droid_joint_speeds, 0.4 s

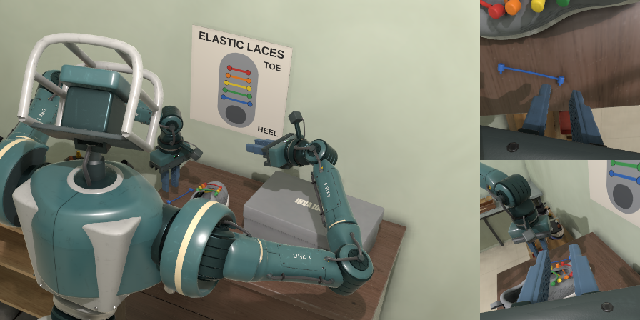R joints 59 50 -47 96 -62 52 -46, 539 -116 259, 28 91 -31, 96 -30 0, 24. L joints 102 24 -118 83 -75 69 -53, 518 120 67, 0 0 -100, -95 30 0, 24. Torso joints 402. Base. Camera -767 -612 1113, 78 32 -54, 42 -91 7

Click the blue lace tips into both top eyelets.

[0.00, 0.00, 0.00, 0.00, 0.00, 0.00, 0.00, 0.79, -0.02, 0.00, -0.01, 0.00, -0.01, -0.02, 0.00, 0.81, 0.000, 0.000, 0.000, 0.000]
